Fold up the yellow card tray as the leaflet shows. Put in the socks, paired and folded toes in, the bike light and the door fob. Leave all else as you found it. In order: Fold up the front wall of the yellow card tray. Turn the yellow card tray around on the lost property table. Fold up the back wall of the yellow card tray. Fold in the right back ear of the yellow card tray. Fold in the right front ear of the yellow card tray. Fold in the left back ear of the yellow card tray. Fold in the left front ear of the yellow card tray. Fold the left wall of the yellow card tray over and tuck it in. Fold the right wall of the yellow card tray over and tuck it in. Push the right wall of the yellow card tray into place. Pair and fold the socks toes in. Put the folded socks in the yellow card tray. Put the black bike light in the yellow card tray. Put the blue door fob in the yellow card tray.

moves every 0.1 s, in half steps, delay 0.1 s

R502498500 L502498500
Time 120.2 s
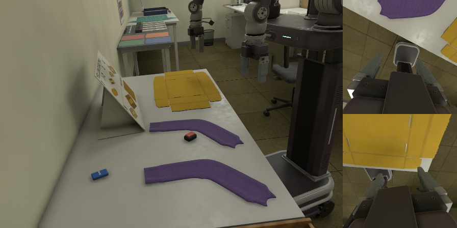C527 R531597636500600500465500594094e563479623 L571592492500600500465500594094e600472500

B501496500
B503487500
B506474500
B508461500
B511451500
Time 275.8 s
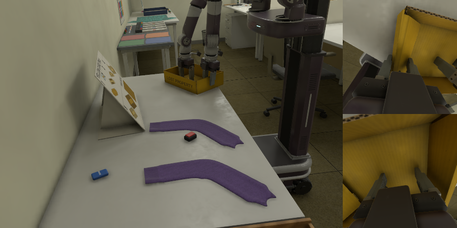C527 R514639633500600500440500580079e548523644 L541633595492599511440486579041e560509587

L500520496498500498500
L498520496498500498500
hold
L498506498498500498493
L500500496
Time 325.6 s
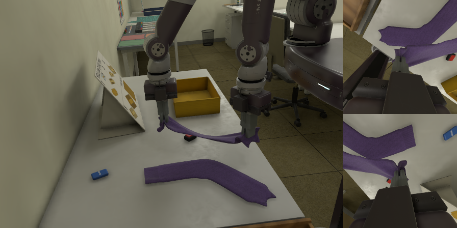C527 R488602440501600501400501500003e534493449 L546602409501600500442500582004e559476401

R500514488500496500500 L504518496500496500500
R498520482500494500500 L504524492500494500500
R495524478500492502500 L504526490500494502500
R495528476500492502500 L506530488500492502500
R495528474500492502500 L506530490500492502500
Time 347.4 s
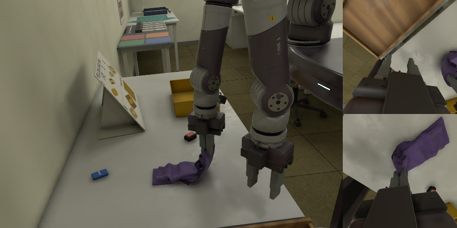C527 R521623418500600501410500544007e542500429 L545613369500600500433500574046e544486369

R526528489
R524528491
R522526493
R522524493
R522522493
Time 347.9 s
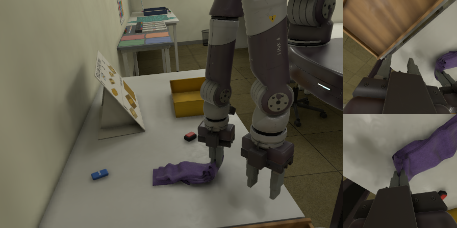C527 R527631414500600500410500545007e543506424 L545613369500600500433500574046e544486369

R522520493
R518518492
R518516492
R516514492
hold
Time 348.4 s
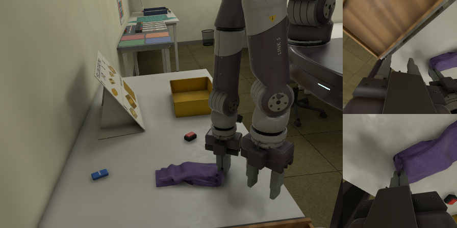C527 R531636412500600500410500544007e544511421 L545613369500600500433500574046e544486369

R504502500
hold
hold
hold
R506498500498502500508
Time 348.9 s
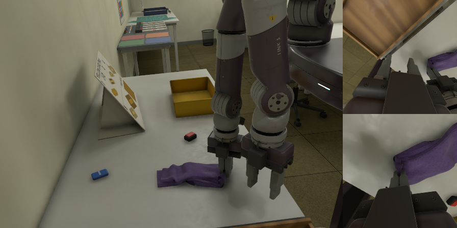C527 R532637412500600500410500544007e544511421 L545613369500600500433500574046e544486369

R510498498498502500518
R510496496
R510494496500500500508
R510490496
R508488496
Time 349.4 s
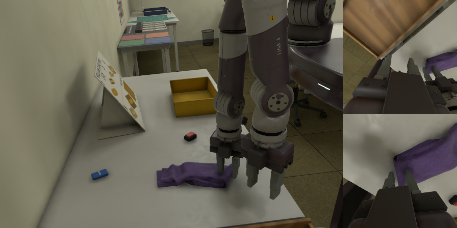C527 R534636411500600500411500545033e545510420 L545613369500600500433500574046e544486369

R506490498
hold
hold
hold
R500478500500496500507
R498460500500490502513
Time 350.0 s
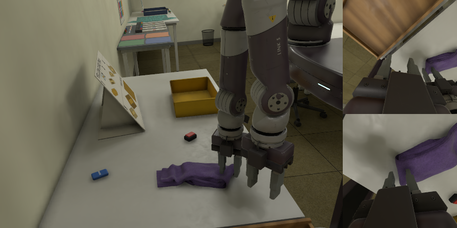C527 R535634411500600500411500545033e546507420 L545613369500600500433500574046e544486369

R492462502500484502500
R484476504502480500505
R472484511502476498500
R460488517500474500505
R451494521500474500500
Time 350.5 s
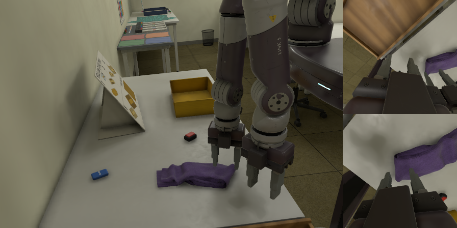C527 R530627412500600500404500529056e545502424 L545613369500600500433500574046e544486369

R447498521500474500504
R446504517500474502500
R446510515500476502500
R452516511500480502500
R460516507500484500500
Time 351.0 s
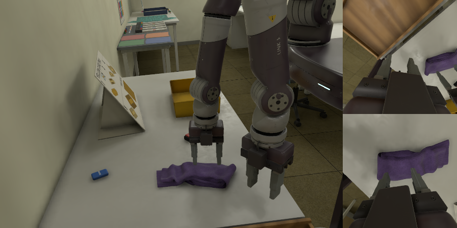C527 R515629417500600500400500505060e538507429 L545613369500600500433500574046e544486369

R476510503
R492502502500496502505
hold
R504496500500500502497
R502498500
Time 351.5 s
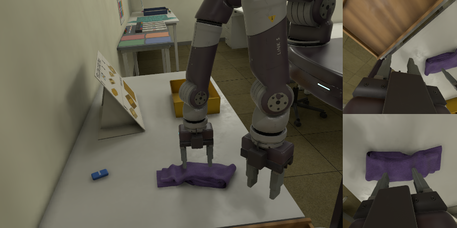C527 R511630417500600500400500500063e537509430 L545613369500600500433500574046e544486369

hold
hold
hold
R498510500500502500494
R496522498500504498500
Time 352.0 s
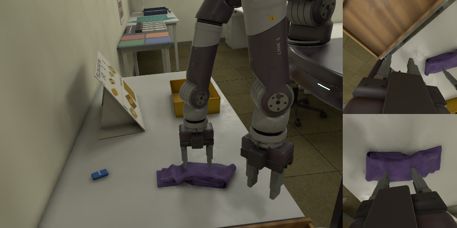C527 R511631417500600500400500501056e537510430 L545613369500600500433500574046e544486369

R496528496500504498500
R498524498
R500514500500502502500
hold
hold
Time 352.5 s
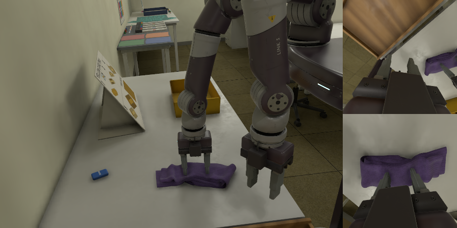C527 R510636416500600500400500503056e536515429 L545613369500600500433500574046e544486369

hold
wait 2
R502502500
R502504500
R502506500
R502506502
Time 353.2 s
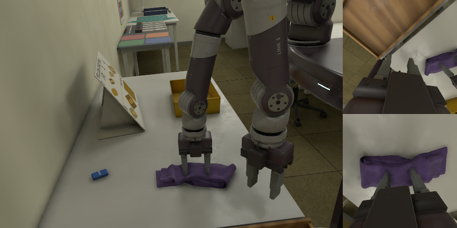C527 R510637416500600500400500503056e536516429 L545613369500600500433500574046e544486369

R502506502
R500504500
R502504500
hold
R502504502
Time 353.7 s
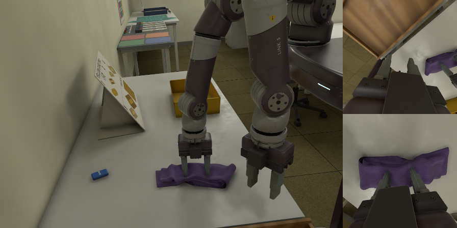C527 R510638416500600500400500503056e535517429 L545613369500600500433500574046e544486369

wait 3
R502504502500500500500
R502504502500500498500
hold
R502504502500500498500
R502506500
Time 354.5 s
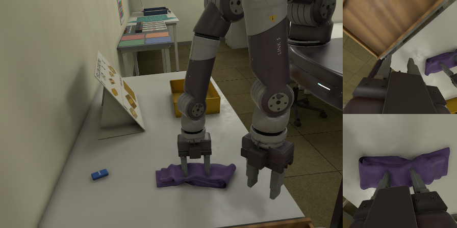C527 R510638416502600500400502503056e535517429 L545613369500600500433500574046e544486369

hold
hold
R502504502
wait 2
R502506502500500500500
R502506502500500498500
R502504502500500496500
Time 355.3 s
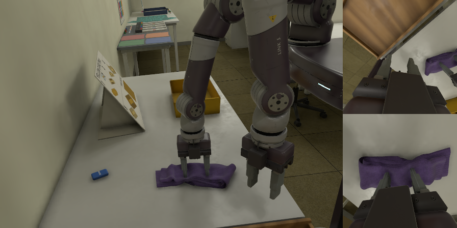C527 R510638416503600500400503503056e535518430 L545613369500600500433500574046e544486369

hold
hold
R504506500
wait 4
R502504502500500500495
hold
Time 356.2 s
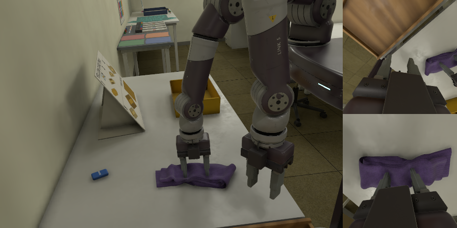C527 R510638416505600500400505503054e534518430 L545613369500600500433500574046e544486369

R502504502500500500492
hold
R504506502500500498497
hold
R504504502502500498495
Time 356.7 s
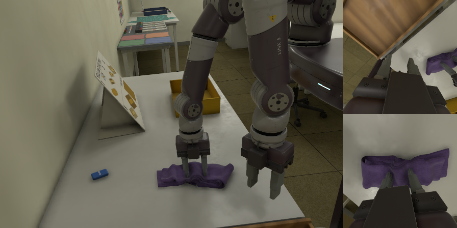C527 R510638416506600500400506503044e534518430 L545613369500600500433500574046e544486369

hold
R502506500500500498495
hold
R502504502500500500496
R502504502500500500500
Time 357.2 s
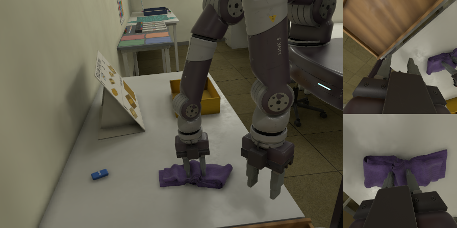C527 R510638416507600500400507503032e534519430 L545613369500600500433500574046e544486369

R502504502500500498495
hold
R502506502500500500495
R504506500500500500500
R504504500
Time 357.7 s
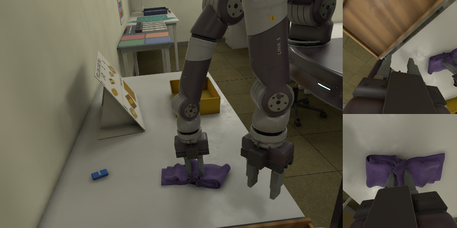C527 R510638416508600500400508503025e534519430 L545613369500600500433500574046e544486369

hold
R502506502500500500494
hold
R502504502
hold
R502504502500500500494
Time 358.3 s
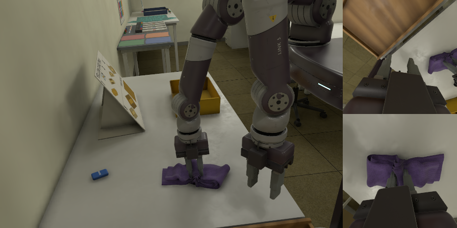C527 R510638416508600500400508503021e534519430 L545613369500600500433500574046e544486369

hold
R504506502500500500492
hold
R504504502
hold
hold
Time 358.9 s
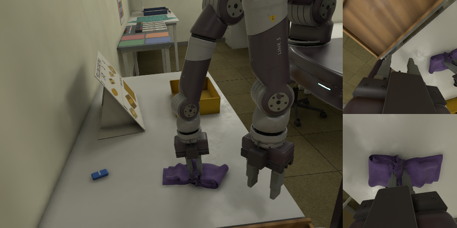C527 R510638416508600500400508503016e534519430 L545613369500600500433500574046e544486369

R504506502500500502490
hold
R504504502500500500495
hold
hold
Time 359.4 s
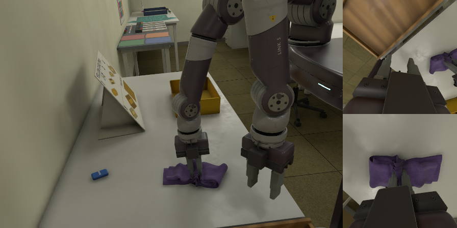C527 R510638416508600500400508502014e534519430 L545613369500600500433500574046e544486369

hold
hold
R502506502
hold
hold
R504504502
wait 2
R502490502500500502500
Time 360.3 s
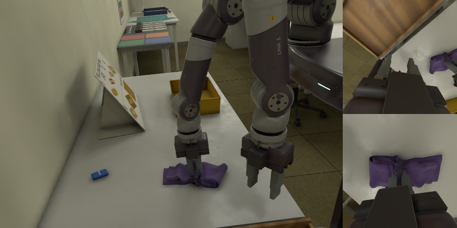C527 R510638416508600500400508502014e534519430 L545613369500600500433500574046e544486369

R502480502502502504500
R502472502502502506500
R502464502500500506500
R500458502500500506500
R500454504502500506500
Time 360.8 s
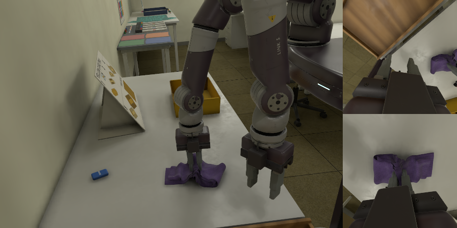C527 R510629417502600500400502503014e536511430 L545613369500600500433500574046e544486369

R500450504502502506500
R502450504500504504500
R504450504500506502500
R504452508500506500500
R504452510500506500500
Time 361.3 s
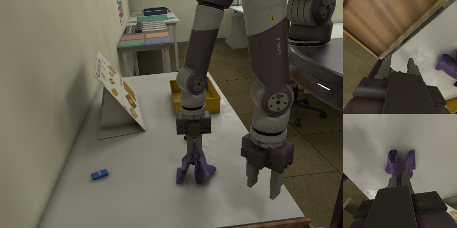C527 R510618418499600500400499506014e540499432 L545613369500600500433500574046e544486369

R502454510500506500500
R502456510
R504460510500504498500
R504464508500506498500
R504472508
